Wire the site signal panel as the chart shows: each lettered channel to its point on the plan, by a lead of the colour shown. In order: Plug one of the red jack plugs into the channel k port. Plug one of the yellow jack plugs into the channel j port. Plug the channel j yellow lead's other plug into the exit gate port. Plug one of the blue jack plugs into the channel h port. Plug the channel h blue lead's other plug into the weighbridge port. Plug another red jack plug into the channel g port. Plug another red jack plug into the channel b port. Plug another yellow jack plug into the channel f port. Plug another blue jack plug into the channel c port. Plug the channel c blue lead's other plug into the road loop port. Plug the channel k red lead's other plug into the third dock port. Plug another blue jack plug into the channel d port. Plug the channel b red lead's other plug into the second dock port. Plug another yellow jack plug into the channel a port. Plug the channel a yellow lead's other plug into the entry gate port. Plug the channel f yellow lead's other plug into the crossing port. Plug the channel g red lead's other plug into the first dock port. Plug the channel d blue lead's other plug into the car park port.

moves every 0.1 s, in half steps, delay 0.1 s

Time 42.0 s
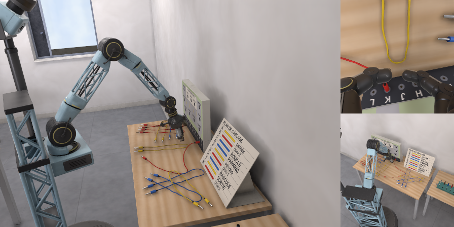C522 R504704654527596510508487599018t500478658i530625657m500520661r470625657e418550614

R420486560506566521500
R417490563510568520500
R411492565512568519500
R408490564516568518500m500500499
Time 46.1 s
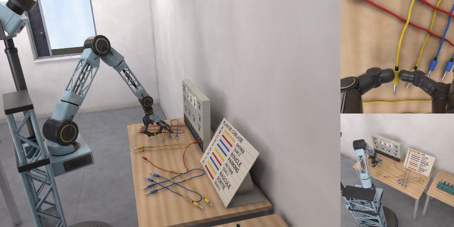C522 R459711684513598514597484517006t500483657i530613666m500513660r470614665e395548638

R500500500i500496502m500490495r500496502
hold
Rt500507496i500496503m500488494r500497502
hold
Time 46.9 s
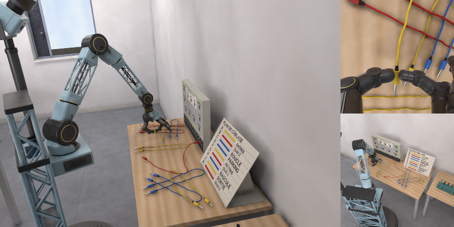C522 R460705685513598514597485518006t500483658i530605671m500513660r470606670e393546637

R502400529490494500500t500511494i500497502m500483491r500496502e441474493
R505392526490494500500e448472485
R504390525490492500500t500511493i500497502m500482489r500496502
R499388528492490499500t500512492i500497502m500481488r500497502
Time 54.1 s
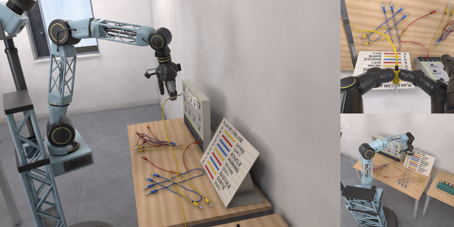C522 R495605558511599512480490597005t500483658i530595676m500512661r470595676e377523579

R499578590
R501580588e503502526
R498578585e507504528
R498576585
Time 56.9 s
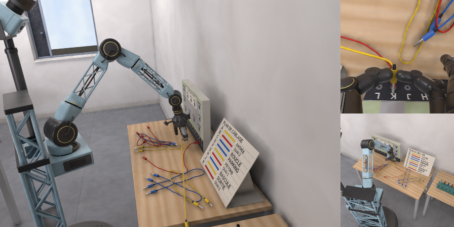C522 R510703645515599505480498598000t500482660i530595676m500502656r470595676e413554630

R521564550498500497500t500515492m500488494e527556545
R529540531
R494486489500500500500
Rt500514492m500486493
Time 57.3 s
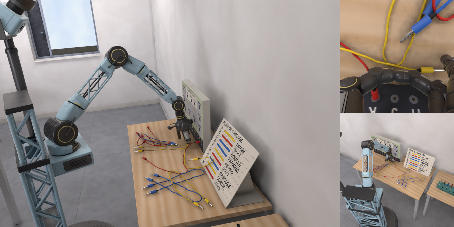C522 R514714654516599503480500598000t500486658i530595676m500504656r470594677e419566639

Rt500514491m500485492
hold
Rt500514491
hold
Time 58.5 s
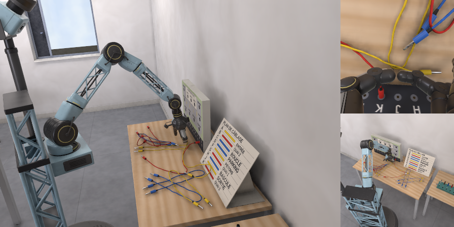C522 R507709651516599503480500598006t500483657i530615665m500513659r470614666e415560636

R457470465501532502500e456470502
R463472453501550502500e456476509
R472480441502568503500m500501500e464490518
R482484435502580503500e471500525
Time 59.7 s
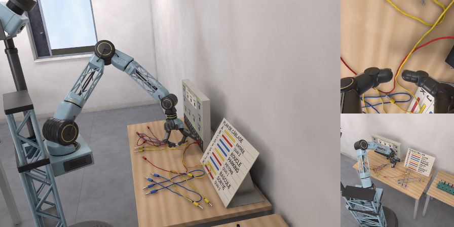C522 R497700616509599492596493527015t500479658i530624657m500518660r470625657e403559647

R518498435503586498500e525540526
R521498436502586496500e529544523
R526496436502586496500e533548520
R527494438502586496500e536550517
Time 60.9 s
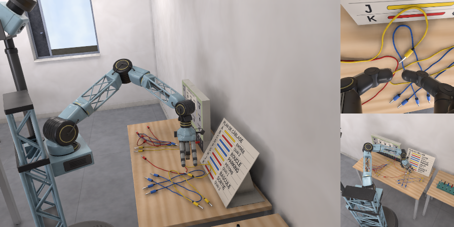C522 R511698578497599487498487401016t500479658i530624657m500518660r470625657e425589654

R524508446496578498500e554558481
R519518450498570497500e548552477
R513532462498552497500
R507542477499534498500
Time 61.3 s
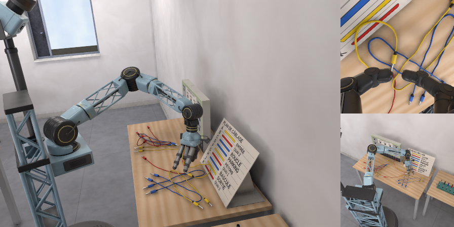C522 R515700567491599487447485417016t500479658i530624657m500518660r470625657e436601651

R503540490500516500500
R499532496
R499518498
hold
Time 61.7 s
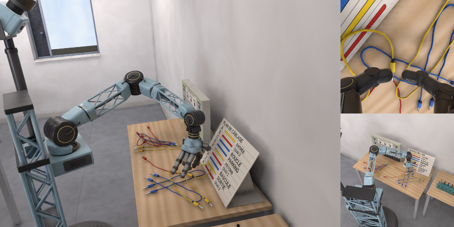C522 R515708565490599488438484423016t500479658i530624657m500518660r470625657e440607648

hold
hold
R500516503
R498534504e502524509
R498548507
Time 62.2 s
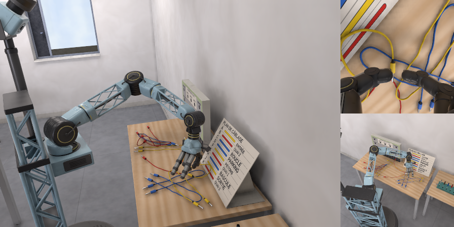C522 R515709565490599488438485423016t500479658i530624657m500518660r470625657e441608648

R499550508
R499542506
R498530501
R500514500499500498500
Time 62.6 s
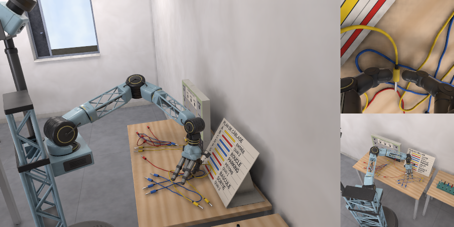C522 R515719566490599488438484423016t500479658i530624657m500518660r470625657e442613649

hold
hold
Rt500501501m500498500
Rt500505501m500495500
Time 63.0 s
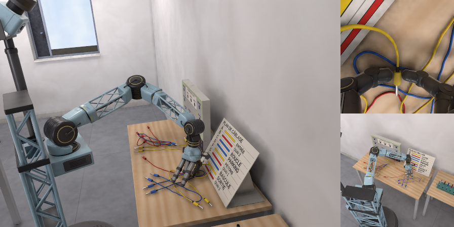C522 R515721566491599487438484423015t500480657i530624657m500518660r470625657e442614650

Rt500505500m500495500
Rm500495500
Rt500501499m500497498
Ri500497503m500495497r500498502
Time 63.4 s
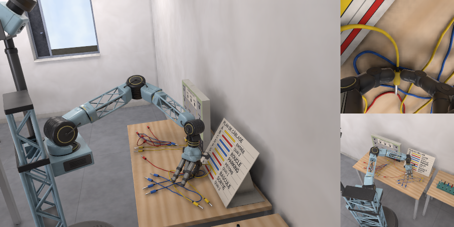C522 R515721566491599487438484423008t500483658i530624657m500515661r470625657e442614650

Rt500502499i500496504m500494497r500497503
R500494500i500495505r500496503
R500486500t500503499i500494505
R500470500i500497502r500498502
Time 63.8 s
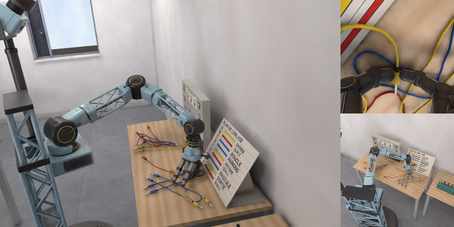C522 R515720566491599487438484423007t500483658i530621660m500514660r470621660e442614650

R500458497i500499500r500496503e493480501
R500452500i500499501e491480502
R500456500r500498502e493482501
R500470500i500498502r500499501
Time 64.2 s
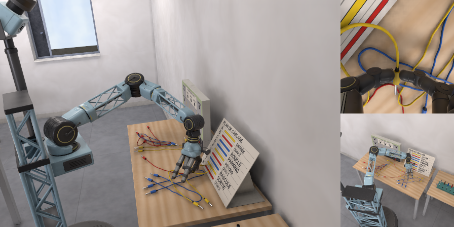C522 R515713566491599487438484423007t500483658i530618662m500513660r470617663e440610650

R500488500t500504498i500499500
Ri500501499r500501499
Ri500500499
hold
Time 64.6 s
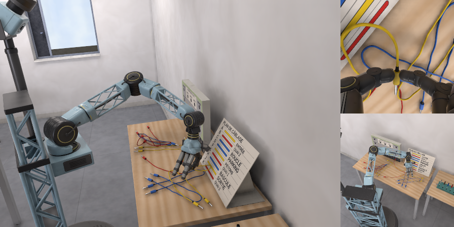C522 R515709566491599487438484423007t500483658i530616664m500514660r470614666e440608650

hold
R497486500501496502500
R494468502501492502500
R491440502501486502500
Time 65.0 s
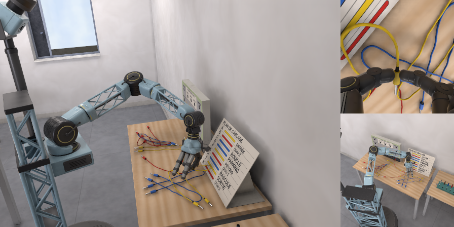C522 R515709566490599488439484422007t500483658i530616663m500514660r470616665e439608650

R488420501501482502500e477450500
R483400498502478503500e472438497
R478394497504476505500e468432492
R479390496504472505500e467428488
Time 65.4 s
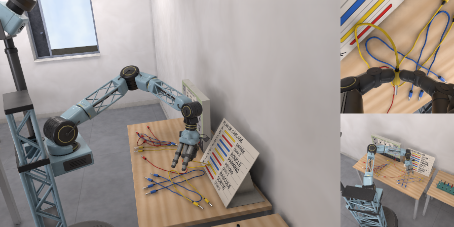C522 R512693566491599488449485415007t500483658i530616663m500514660r470616665e435598650

R482390496504470505500e466430486
R483390498504464505500e464428483
R482390499504462505500e458428482
R477386500504458505500e454426480
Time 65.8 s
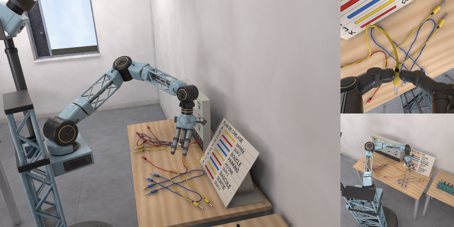C522 R508671566491599488469486406007t500484658i530616663m500514660r470616665e427582647

R476382499502456506500e451426477
R479384496502454506500e453428473
R483386498501456507500
R486386498501456507500
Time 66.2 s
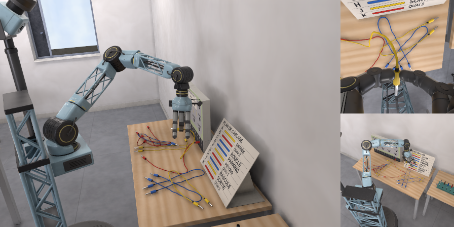C522 R504647565492599487500487401006t500484658i530616663m500514660r470616665e417567643

R488384497499456506500e456440463
R488384497501456504500e456444463
R487388500501454504500t500504498i500499502m500494498e456446463
R488390501501454504500e456448461
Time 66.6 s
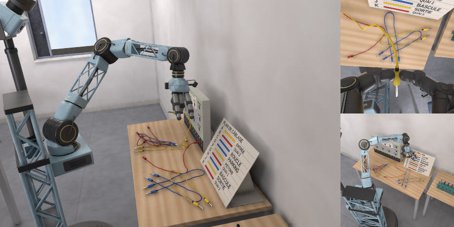C522 R501623565493599485532488406006t500484658i530616663m500513660r470616665e407554636

R490390500500456503500t500505497i500496503m500492496r500502498e459452458
R491390502500456503500t500506497i500499501m500491496r500501499e458454456
R490388503500454503500e460456455
R488388504500454503500t500507496i500498501m500490494r500502498e463460453
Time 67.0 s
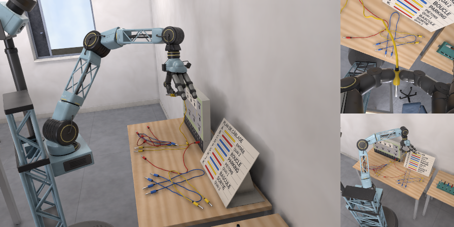C522 R499600565497599483561488421006t500484658i530614666m500513660r470614666e398544628

R490390503501456502500t500508496i500500499m500489494r500502498e466464450
R493390491501456502500i500500499m500488493r500502498e477468444
R494388477501454502500t500509495i500496503m500487493e487472441
R496392465500454500500i500493505r500504497
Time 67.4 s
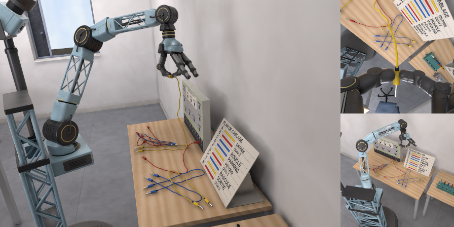C522 R497577565502599483583489445006t500484658i530614665m500513661r470610669e390536618

R497400457500456500500i500492505m500486492r500504497
R497418441500456500500
R496438424500454500500t500510494i500496502m500484491r500503498
R494466408501454502500i500497502m500484490r500502498
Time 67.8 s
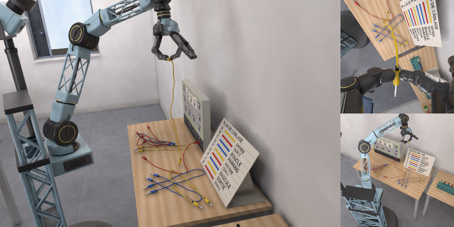C522 R496557557507598484596489475006t500484658i530606670m500513661r470610669e390531605

R494488395500456500500t500511493i500496502m500483490r500502499e506490447
R495504387500456500500e508494448
R495508387500456500500t500512493i500496502m500481489r500496502e510496449
R493508391500456500500e518500455
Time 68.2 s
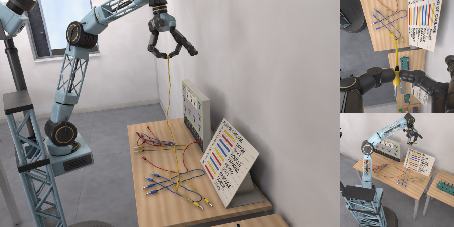C522 R495553536511599488599489507006t500484658i530602673m500513661r470612667e391529593

R495508397499458498500t500513492i500497502m500480488r500496503e522504460
R494512411499458498500i500497502m500479487r500493504e518504461
R494518424499458498500
R494530457499456498500t500514491i500497501r500498501
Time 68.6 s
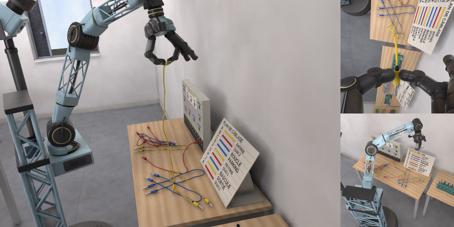C522 R493555516515599492592489537005t500484658i530599674m500513661r470607671e396529584

R496546498499456498500i500497501r500498501
R501558543500454500500m500479486r500497501
R504566570500454500500
R507574583499454498500
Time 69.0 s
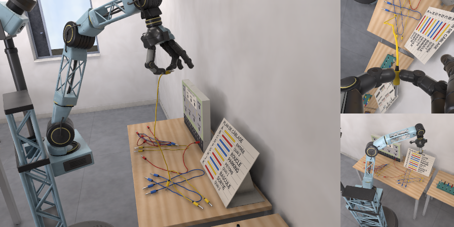C522 R493564513517599497576489564005t500484658i530595676m500513661r470601674e391527580

R505578588499454498500r500496502
R499578587500456500500
R503578584500456500500
R504576586500454500500e474494505
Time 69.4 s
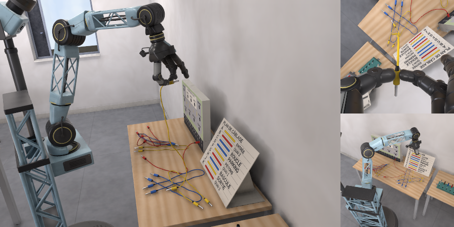C522 R494580530517599502551489585005t500484658i530595676m500513661r470596676e380524581

R504570586500454500500
R504570589500456500500
R501570588502460499500
R499572590503464500500
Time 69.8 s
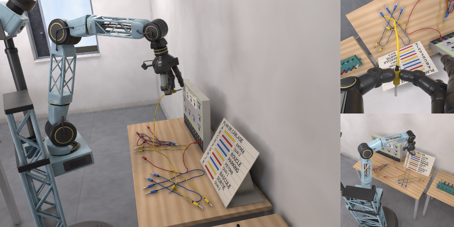C522 R495595548515599507521490597005t500484658i530595676m500513661r470595676e375523583

R502570590501470502500
R501574586500474500500
R496576582502478499500
R495578581502480499500
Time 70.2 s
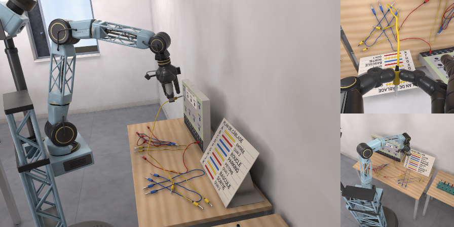C522 R496610567513599510498490599005t500484658i530595676m500513661r470595676e375523585

R500578581500482500500
R503578584500484500500e520510535
R501574586502486499500
R499574587502492499500
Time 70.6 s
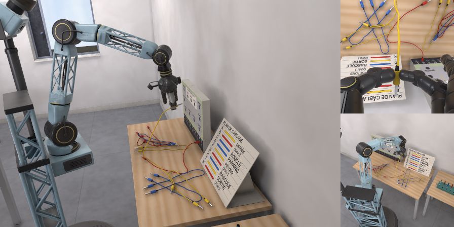C522 R495626583511599512485490598005t500484658i530595676m500513661r470595676e378524590

R501576586502496499500
R503576584
R503576584
R506578582500500500500
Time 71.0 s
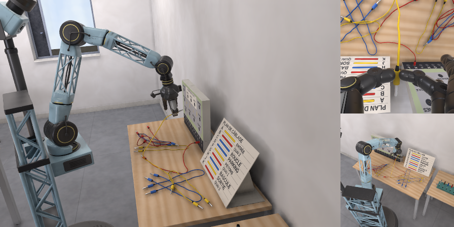C522 R496642601511599513481489598005t500484658i530595676m500513661r470595676e383527597

R512582577e538528559
R518586575499500498500e541532562
R519590569498500497500e543536561
R517590563498500497500e542538556
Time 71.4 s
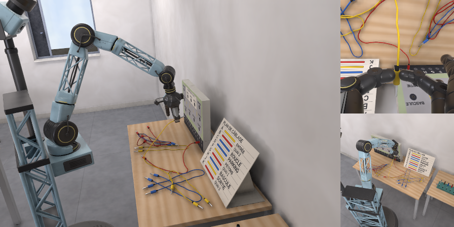C522 R498659618511599512481490598005t500484658i530595676m500513661r470595676e391533609

R518590562498500497500e540540558
R521590562496500495500e543546558
R524592563496500495500e544550559
R526592559496500495500e546554558
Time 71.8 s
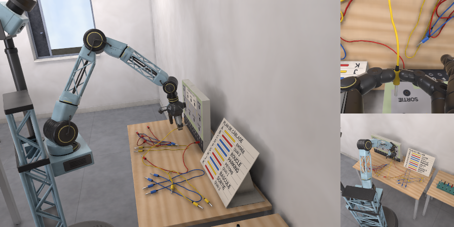C522 R502677631513599509481493598005t500484658i530595676m500513661r470595676e400542621

R524592557496500495500e544558557
R523592558496500495500e542562556
R524592563e537566557
R524584557498500497500e535566551
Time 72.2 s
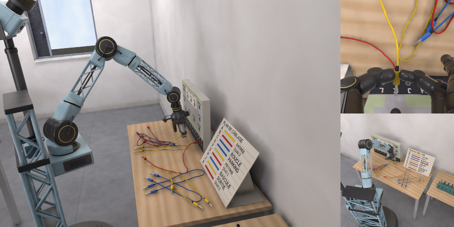C522 R508697643514599506481497598005t500484658i530595676m500513661r470595676e409554634

R530574548498500497500e533562542
R533554535
R531534524500500497500
R525516513
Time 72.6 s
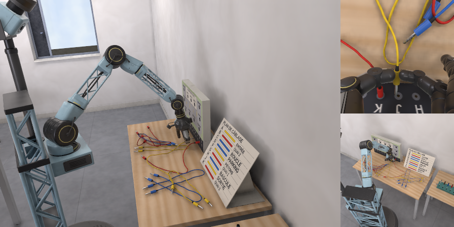C522 R513712653515599504481499598005t500484658i530595676m500513661r470595676e416567643

R518508506
R512502503
hold
hold
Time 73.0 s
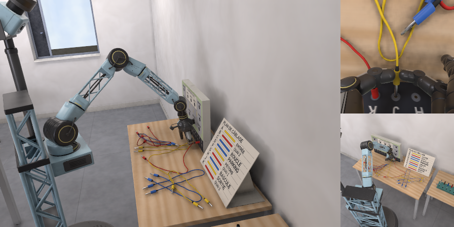C522 R517715655516599504481499598005t500484658i530595676m500513661r470595676e419570644

hold
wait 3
R503502500
R506506501499498498500
R506506501499500498500
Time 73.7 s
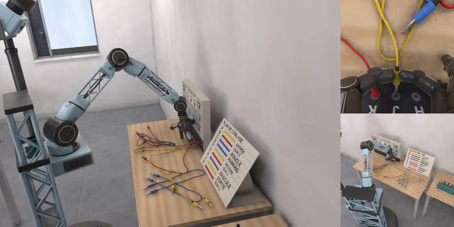C522 R517715655517599504482499598005t500484658i530595676m500513661r470595676e419570644

R508504501
R511502501
R512500503
R512496503500498497500
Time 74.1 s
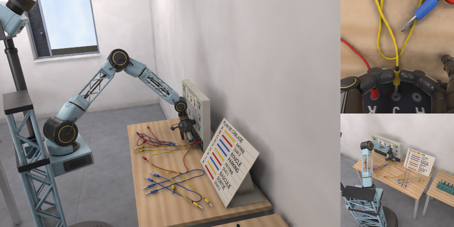C522 R519716655517598503482500598005t500484658i530595676m500513661r470595676e420572645

R510492503
R508488501502496496500
R508486501501494494500
R507486499501494494500
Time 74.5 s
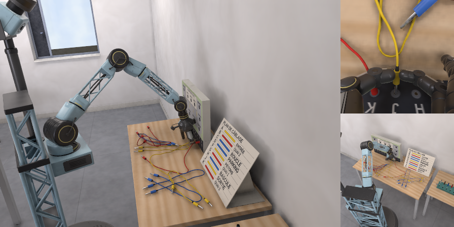C522 R520714655520598504482500598005t500484658i530595676m500513661r470595676e419571645

R507486499501496494500
R507484499502496493500
R506484501501494492500
R507490499503492490500
